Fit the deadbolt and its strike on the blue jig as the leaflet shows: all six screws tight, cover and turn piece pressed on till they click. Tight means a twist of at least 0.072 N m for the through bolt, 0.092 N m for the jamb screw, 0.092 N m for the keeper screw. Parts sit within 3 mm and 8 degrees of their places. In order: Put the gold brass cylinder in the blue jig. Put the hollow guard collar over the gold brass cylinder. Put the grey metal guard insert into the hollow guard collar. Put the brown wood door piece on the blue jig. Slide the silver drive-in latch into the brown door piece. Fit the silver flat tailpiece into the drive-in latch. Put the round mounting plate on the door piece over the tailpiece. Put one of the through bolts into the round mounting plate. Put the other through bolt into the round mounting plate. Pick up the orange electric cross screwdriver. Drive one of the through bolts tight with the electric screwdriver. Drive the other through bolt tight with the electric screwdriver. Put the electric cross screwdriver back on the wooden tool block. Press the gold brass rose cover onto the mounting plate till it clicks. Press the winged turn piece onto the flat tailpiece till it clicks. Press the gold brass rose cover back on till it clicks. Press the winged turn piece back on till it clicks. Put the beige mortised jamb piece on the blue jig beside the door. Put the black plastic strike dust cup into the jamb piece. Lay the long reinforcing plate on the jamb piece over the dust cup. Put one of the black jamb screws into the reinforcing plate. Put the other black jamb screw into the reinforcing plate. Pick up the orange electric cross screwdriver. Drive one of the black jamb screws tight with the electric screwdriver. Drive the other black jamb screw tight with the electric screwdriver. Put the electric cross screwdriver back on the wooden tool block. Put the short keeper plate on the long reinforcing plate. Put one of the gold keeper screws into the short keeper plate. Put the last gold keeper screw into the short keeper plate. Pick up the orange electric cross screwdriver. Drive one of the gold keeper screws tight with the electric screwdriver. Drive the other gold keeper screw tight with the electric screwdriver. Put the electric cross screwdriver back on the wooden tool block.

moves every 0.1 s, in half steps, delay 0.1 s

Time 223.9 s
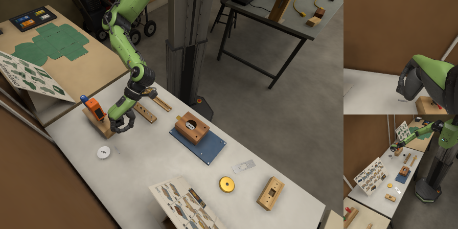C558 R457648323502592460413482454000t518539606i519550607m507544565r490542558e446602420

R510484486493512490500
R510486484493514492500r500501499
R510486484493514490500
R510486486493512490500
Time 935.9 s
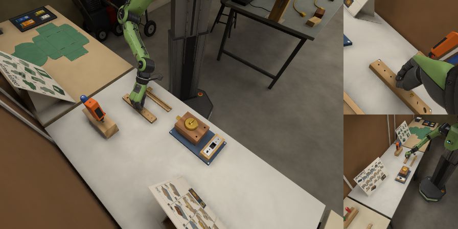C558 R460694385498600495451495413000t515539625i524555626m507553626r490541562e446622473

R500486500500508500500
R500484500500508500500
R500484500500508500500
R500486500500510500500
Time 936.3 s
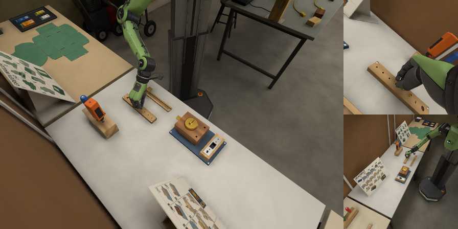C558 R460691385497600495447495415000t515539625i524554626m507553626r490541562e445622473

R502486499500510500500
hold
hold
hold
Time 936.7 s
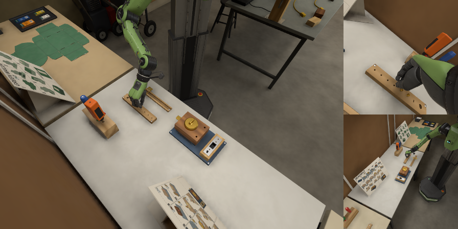C558 R460689384497600495442495419000t515539625i524554626m507553625r490541562e445622472

hold
hold
hold
hold
hold
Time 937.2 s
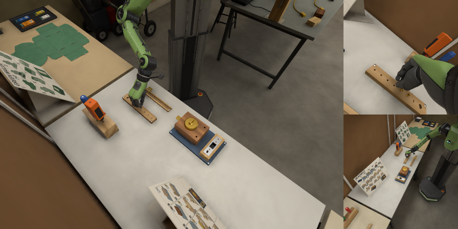C558 R460689384497600495442495419000t515539625i524554626m507553625r490541562e445622472

R506492498500502500500
R511482496500504500500
R524472490500506500500
R533464485
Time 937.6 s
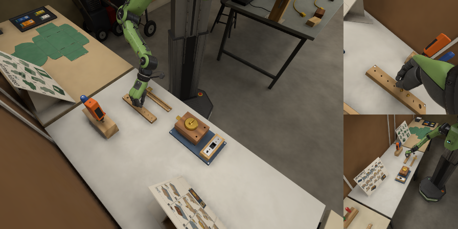C558 R462686384497600495441495420000t515540625i524554626m507552625r490541562e446622471

R545458482
R553454481502496499500
R562456483502490499500
R569460485502482499500
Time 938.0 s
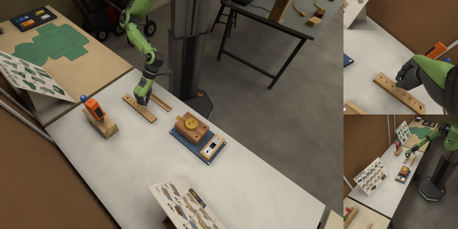C558 R470679381497600496440495420000t515540625i524554626m507552625r490541562e450626468

R574468487501476497500
R574474489501474497500
R574480489502472499500
R574484489502470499500
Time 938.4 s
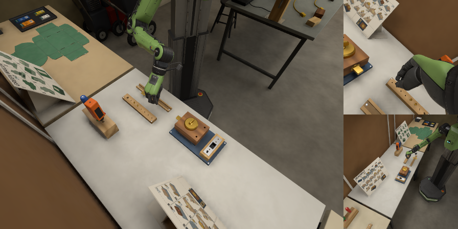C558 R486671378499600497455497411000t515540625i524554626m507552625r490541562e461633465

R574486489501470497500
R575488491499472498500
R577492490501472497500
R578496488501472497500
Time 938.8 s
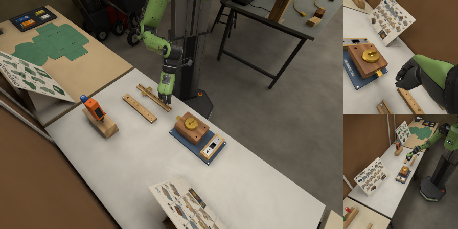C558 R499668376500600497473497404000t515540625i524554626m507552625r490541562e470638464

R579498485501470497500
R581496485499470498500
R582498482499472498500
R581500478501474497500
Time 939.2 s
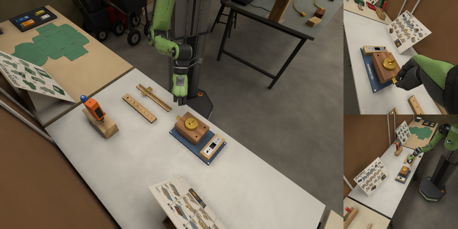C558 R518667373502600498496498400000t515540625i524554626m507552625r490541562e489643460

R579500471502476499500
R577498465500476500500
R573500460499478498500
R570504455499482498500
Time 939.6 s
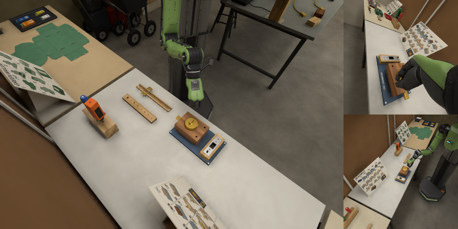C558 R534667366502600499514499401000t515540625i524554626m507552625r490541562e504643453

R565508448499484498500
R560510443500486500500
R555516441500488500500
R548522441499492498500
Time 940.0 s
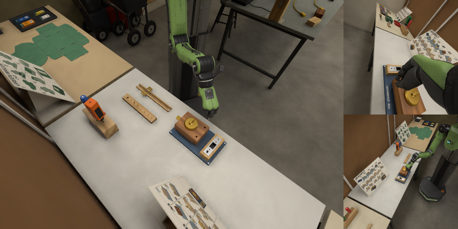C558 R547669355503600500525499403000t515540625i524554626m507552625r490541562e514639443

R540532441499494498500
R530538442
R520538450
R514536458
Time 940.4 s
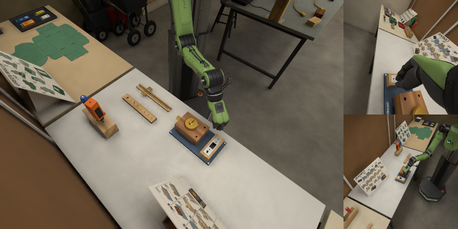C558 R555676343503600500529500404000t515540625i524554626m507552625r490541562e520633433

R509530468
R505524475
R500520487
R497516497
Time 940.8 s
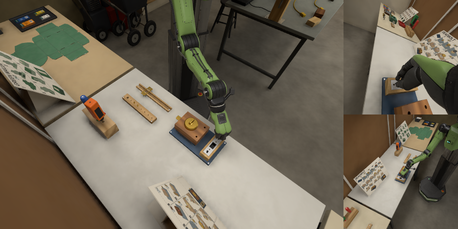C558 R557681337503600500529499404000t515540625i524554626m507552625r490541562e521630428

R497510503
R498504501
hold
R500500500500500500500
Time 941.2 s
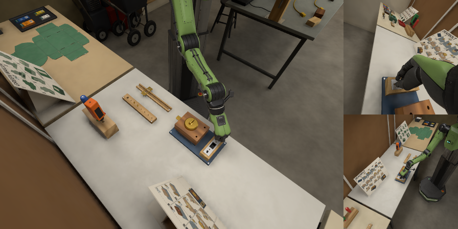C558 R556684337503600500528499404000t515540625i524554626m507552625r490541562e521630428

hold
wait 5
R500502500
R502504499
R502504499
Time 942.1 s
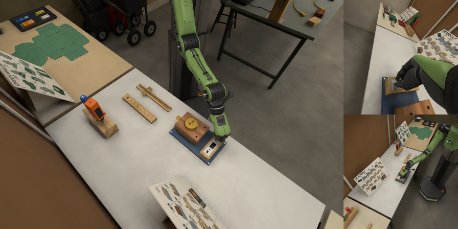C558 R556684337503600500528499404000t515540625i524554626m507552625r490541562e521630428

R501504502
hold
R500504500
R500504500
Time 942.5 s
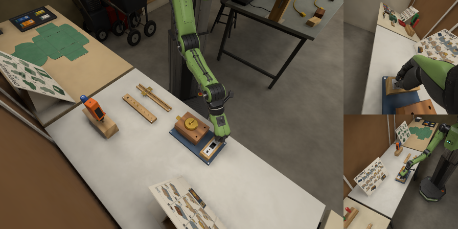C558 R556685337503600500528499404000t515540625i524554626m507552625r490541562e521630428

R500504500
hold
R500502500
hold
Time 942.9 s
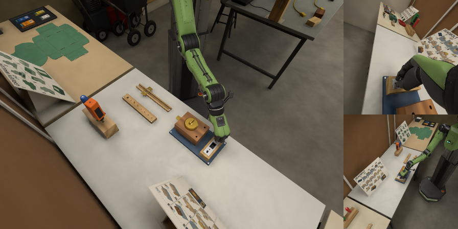C558 R556686337503600500528499404000t515540625i524554626m507552625r490541562e521630428

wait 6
R502500499
hold
R502502499
hold
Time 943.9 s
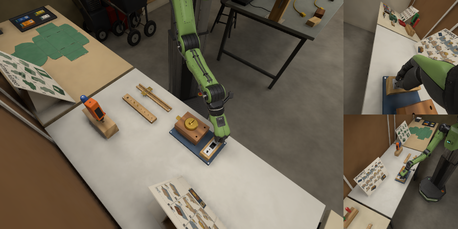C558 R557686337503600500528499404000t515540625i524554626m507552625r490541562e521630428

R502502499
R502502499
R500502500
R500502500
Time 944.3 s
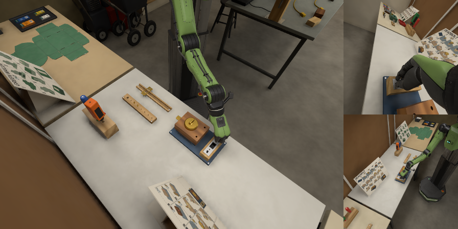C558 R557686337503600500528499404000t515540625i524554626m507552625r490541562e521630427

R500502500
R501502502
R501502502
hold
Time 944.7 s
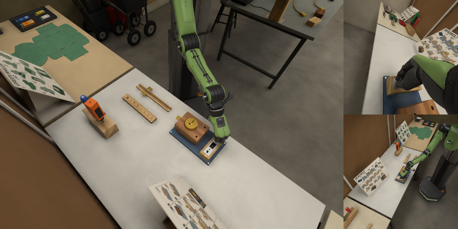C558 R557687337503600500528499404000t515540625i524554626m507552625r490541562e521630427

R500500500
hold
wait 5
Rt500504499i500498500m499500500
Rt500501500i500499500m499500500
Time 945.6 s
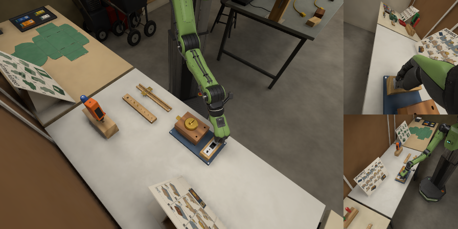C558 R557687337503600500528499404000t515540625i524554626m506552625r490541562e521630427

Rt500499500i500501500m500501500
Rt500497500i499502499m501502500
Rt500496500i500503500m501504500
Rt500496500i500504500
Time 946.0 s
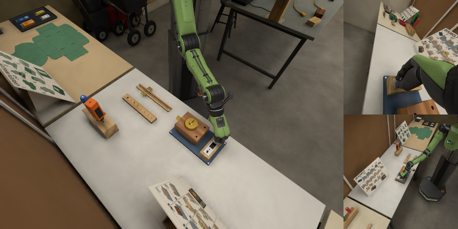C558 R557687337503600500528499404002t515538625i524556626m506554625r490541562e521630427

Rm500503500
Rt500499500i500501500m500502500r500499502
Ri500499500r500499503
hold
Rt500501499r500500502
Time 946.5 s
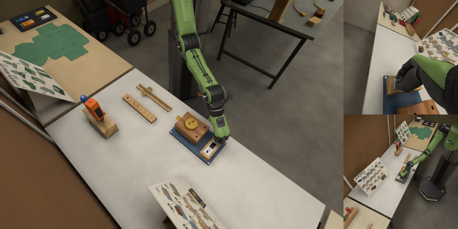C558 R557687337503600500528499404008t515535625i524559626m507558625r490540564e521630427

hold
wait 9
R500492500e500492500
R500476500e500476500
R500458500e500462500
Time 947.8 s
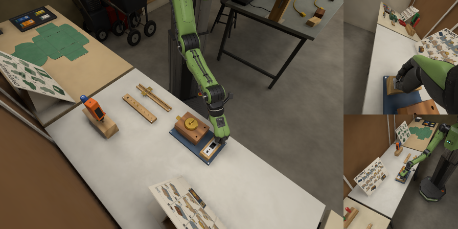C558 R557686337503600500528499404007t515536624i524558626m507558625r490540566e521629427

R500448500e499458503
R501450502e499460503
R501456502e501460502
R500466500e500458500
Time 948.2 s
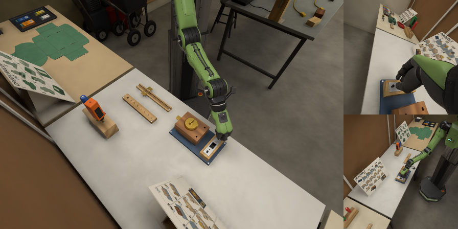C558 R557676337503600500528499404007t515536624i524558626m507558625r490540566e521619428

R500482500e499466498
R500496500
hold
hold
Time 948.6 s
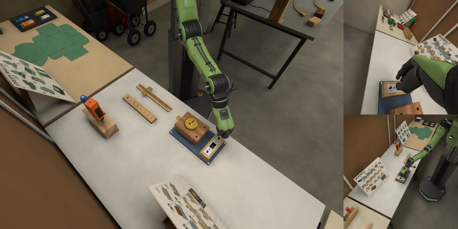C558 R557672337503600500528499404007t515536624i524558626m507558625r490540566e521615427

hold
hold
Rt500496501i500506501m500502500r500500501
Rt499482503i500521503m500514503r500498512
Rt499466502i500536501m499526504r499507536
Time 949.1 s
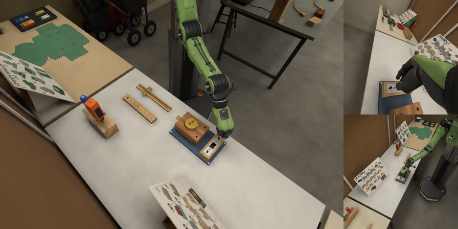C558 R557672337503600500528499404012t515534625i524562627m507559625r490540567e521615427

Rt500462499i499539497m498538501r498542553
Rt501469496i497527495m497535497r498560542
Rr499555518
Rr500529500
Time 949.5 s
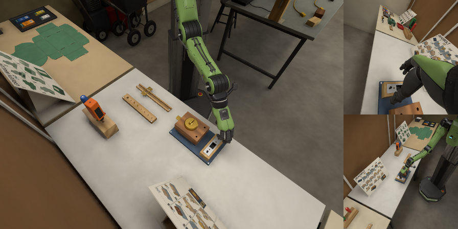C558 R557672337503600500528499404089t515495625i523602625m505597628r488576622e521615427

Rr500513498
hold
hold
hold
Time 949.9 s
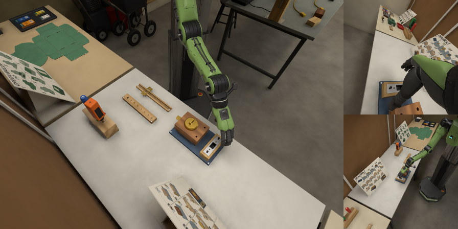C558 R557672337503600500528499404096t515488623i521606624m504606625r488607622e521615427

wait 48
R491496499t500504501i500497501m500498500r500498500
R482490497503504501500t500515501i500485501m500490500r500489500
R467482496505506503500i500485501m500488500r500488500
R454476494506508505500t500506500i500494500m500488500r500490499
R437472495507510508500t500503500i500497500m500495500r500497499
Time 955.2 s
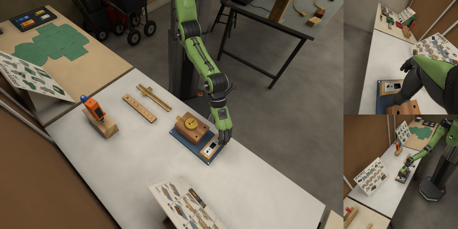C558 R552670336502600502525501403077t515502624i521592625m504596625r488596622e518615427

R428468498509514508500t500503500m501500500r500496500
R418466501507516510500t500508500i500494500m500501500
R411466505507516510500t500501500i500499500m500498500
R408468506508518512500
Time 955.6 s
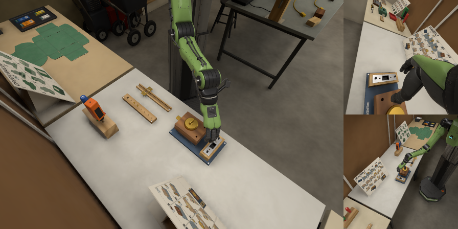C558 R539664336497600506517507402071t515505624i521589625m504593625r488592622e512615426

R405468505508518512500
R401472506506518513500
R402474508504520513500
R400476509504520513500
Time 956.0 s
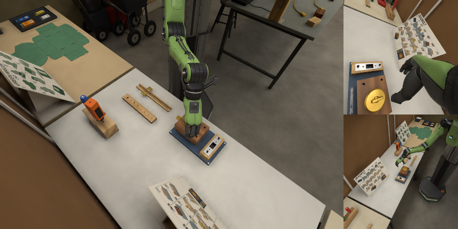C558 R516657337489599513501513401071t515504624i521590625m504591625r488591622e499615425

R400476509504518513500
R402478508502518514500
R400478509502520514500
R399480511502520514500
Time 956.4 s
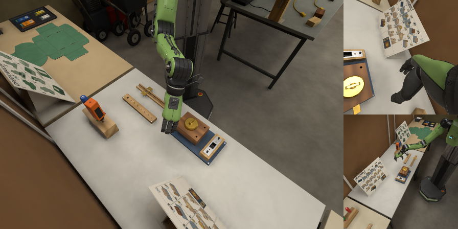C558 R498652339483597516488514402071t515504624i521590625m504591625r488591622e491614425

R399482513500520515500
R399486513500518515500
R399486511499518515500
R399490511498520513500
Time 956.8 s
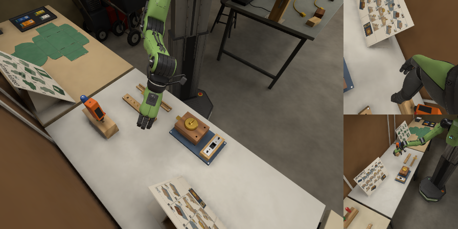C558 R475649341475595520471513405071t515504624i521590625m504591625r488591622e476610426

R399492513498520513500
R398494516498518513500
R400494517496518514500
R407496517495516512500
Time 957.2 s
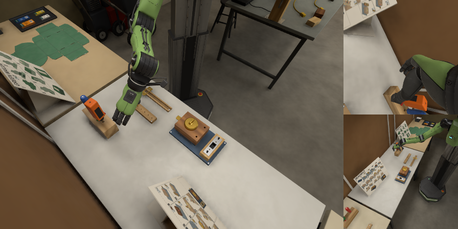C558 R453647344469592522458507410071t515504624i521590625m504591625r488591622e466606428

R415498516497514511500
R427498515497512509500
R439502513498512507500
R457502511497508505500
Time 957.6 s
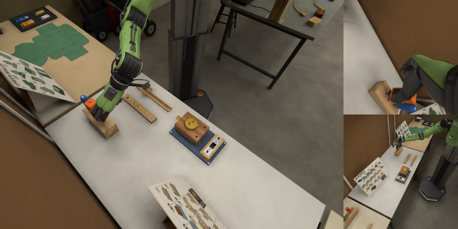C558 R437647347465591523448502414071t515504624i521590625m504591625r488591622e459603430

R471500507
R487500504499502503500
hold
hold
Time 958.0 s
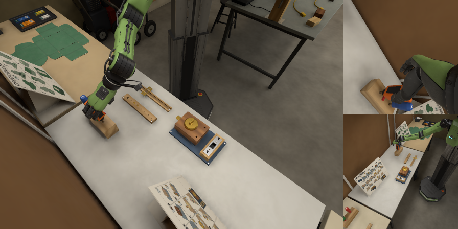C558 R431647348464590523445500416071t515504624i521590625m504591625r488591622e458602431

hold
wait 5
R497506503t500505500i500495500m500495500r500496500
R492512507501500502500
R485520511503500501500m500495500r500495500
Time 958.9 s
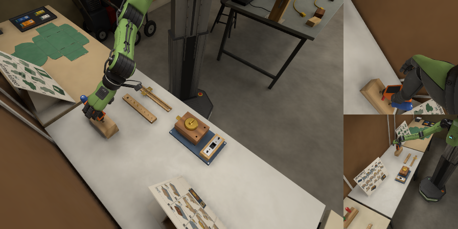C558 R431648348464590523445500416069t515505624i521589625m504590625r488590622e458602431

R478522511503500501500t500504500i500497500m500499500
R477524514501500502500t500511500i500493500m500497500
R476524516501500504500t499500500i499500500m500499500
R476524516t500497500i500502500
